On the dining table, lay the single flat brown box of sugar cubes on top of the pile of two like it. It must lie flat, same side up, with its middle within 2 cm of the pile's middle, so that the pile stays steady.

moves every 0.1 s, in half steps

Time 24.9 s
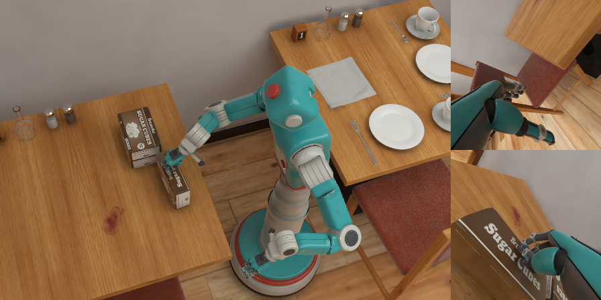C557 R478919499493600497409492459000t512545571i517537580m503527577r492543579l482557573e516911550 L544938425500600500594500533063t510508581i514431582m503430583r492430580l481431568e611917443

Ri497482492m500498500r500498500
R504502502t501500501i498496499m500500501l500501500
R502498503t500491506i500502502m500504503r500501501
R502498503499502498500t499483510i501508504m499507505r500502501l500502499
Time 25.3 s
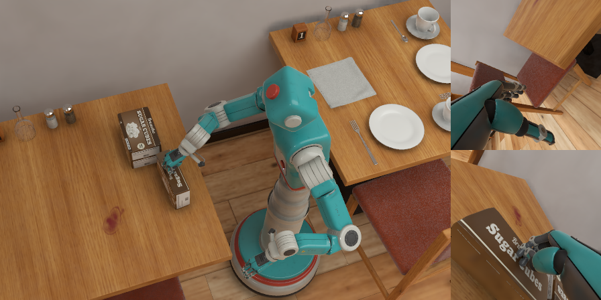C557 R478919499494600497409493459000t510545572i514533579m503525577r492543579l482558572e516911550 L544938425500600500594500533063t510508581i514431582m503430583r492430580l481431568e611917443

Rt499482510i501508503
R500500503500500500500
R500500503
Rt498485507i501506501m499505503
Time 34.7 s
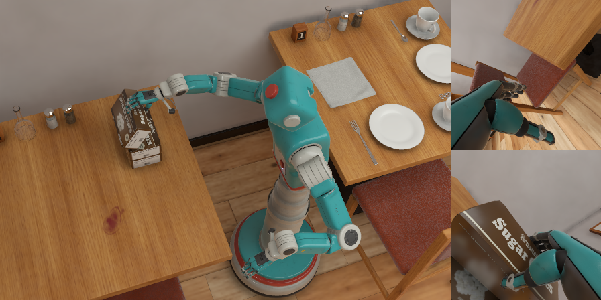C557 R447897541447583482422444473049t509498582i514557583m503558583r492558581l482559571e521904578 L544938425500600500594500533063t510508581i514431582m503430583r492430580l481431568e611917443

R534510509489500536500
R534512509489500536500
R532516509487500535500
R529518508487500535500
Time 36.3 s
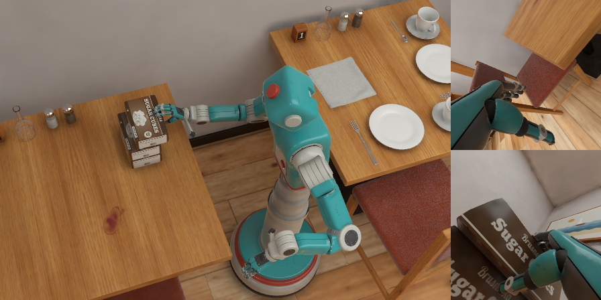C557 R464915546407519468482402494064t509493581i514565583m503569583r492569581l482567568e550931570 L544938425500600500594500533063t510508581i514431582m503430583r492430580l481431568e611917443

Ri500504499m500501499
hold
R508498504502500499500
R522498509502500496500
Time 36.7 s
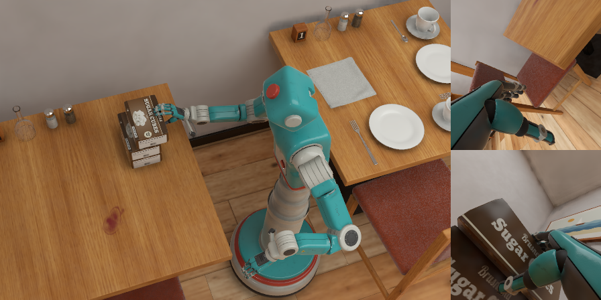C557 R464915546407519468482402493064t510492581i514570582m503570582r492570581l482569567e551931570 L544938425500600500594500533063t510508581i514431582m503430583r492430580l481431568e611917443

R535500513501500492500
R546504518503502488500
R542512518507502482500
R527522515509500473500
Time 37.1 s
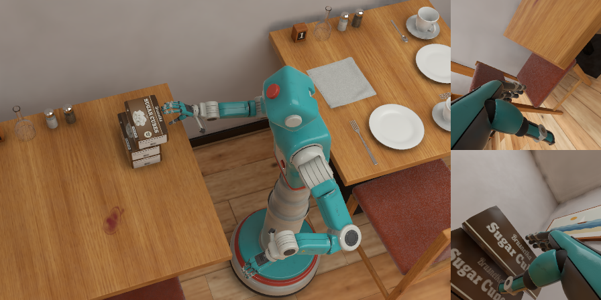C557 R473916549409529470473404491064t510492581i514569582m503570582r492570581l482569567e560930574 L544938425500600500594500533063t510508581i514431582m503430583r492430580l481431568e611917443

R509528508510498470500
R494524505508498474500
R483516498505500484500
R476506491502500493500
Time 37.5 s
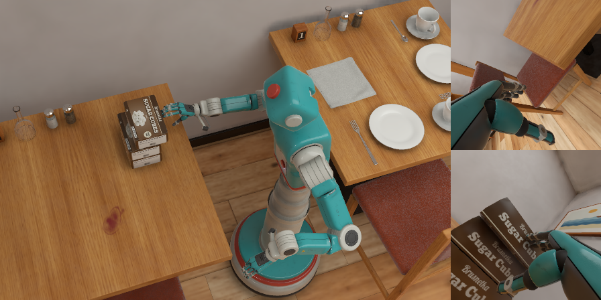C557 R472922551416546471457411485064t510492581i514569582m503571582r492570581l482569567e559926579 L544938425500600500594500533063t510508581i514431582m503430583r492430580l481431568e611917443

R467504487m500499501
R467502487m500499502
R477500490
R489498496
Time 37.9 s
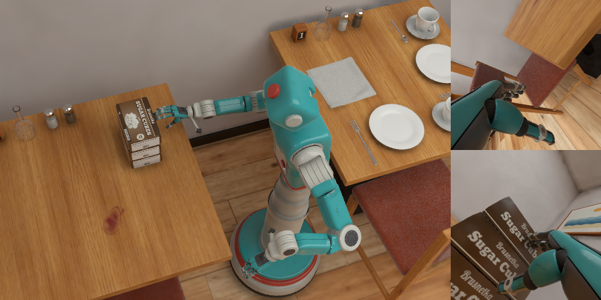C557 R467922548416546471456411485064t510492581i514569582m502570583r492570581l482569567e553927577 L544938425500600500594500533063t510508581i514431582m503430583r492430580l481431568e611917442

Rm501499501
hold
hold
R512496506
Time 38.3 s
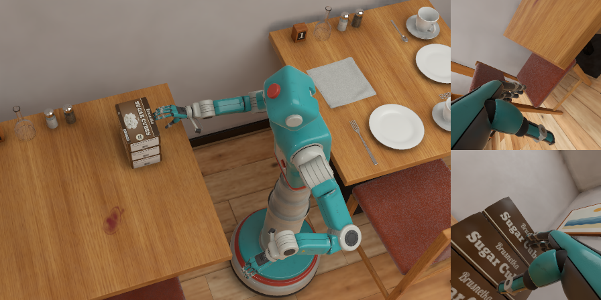C557 R467922548416546471456411485064t510492581i514569582m503569583r492570581l482569567e553927577 L544938425500600500594500533063t510508581i514431582m503430583r492430580l481431568e611917442

R528490511
R553478523m500501500
R569470531
R559474525
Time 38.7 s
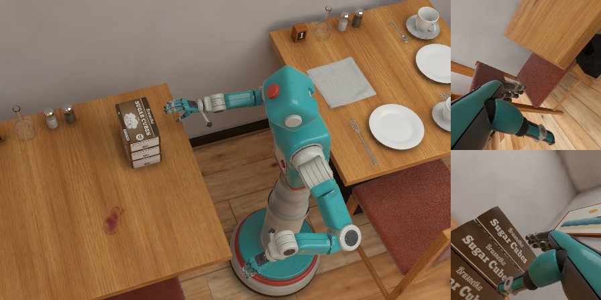C557 R478917553416547471456412485064t510492581i514569582m503570583r492570581l482569567e563924582 L544938425500600500594500533063t510508581i514431582m503430583r492430580l481431568e611917443

R541482517m500500499
R519490508
R507496502
hold
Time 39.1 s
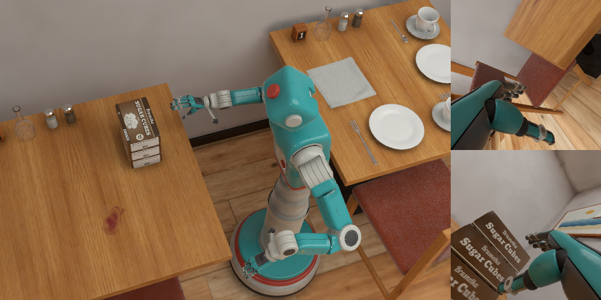C557 R481916554417547471456412485064t510492581i514569582m503570582r492570581l482569567e568922584 L544938425500600500594500533063t510508581i514431582m503430583r492430580l481431568e611917443

hold
hold
hold
R501500502
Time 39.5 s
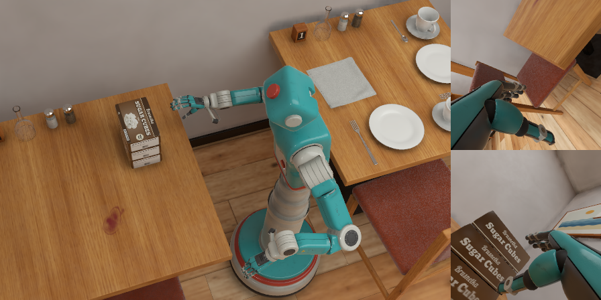C557 R481916554416547471456412485064t510492581i514569582m503570582r492570581l482569567e568922584 L544938425500600500594500533063t510508581i514431582m503430583r492430580l481431568e611917443

hold
hold
hold
hold
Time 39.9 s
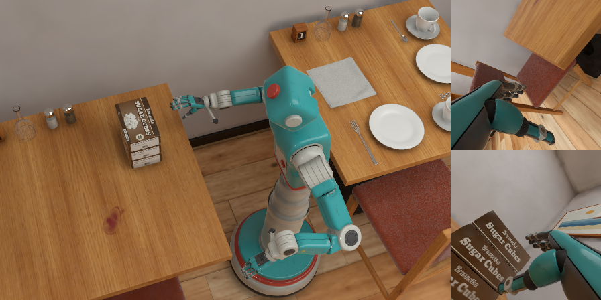C557 R481916554416547471456412485064t510492581i514569582m503570582r492570581l482569567e568922584 L544938425500600500594500533063t510508581i514431582m503430583r492430580l481431568e611917443

done
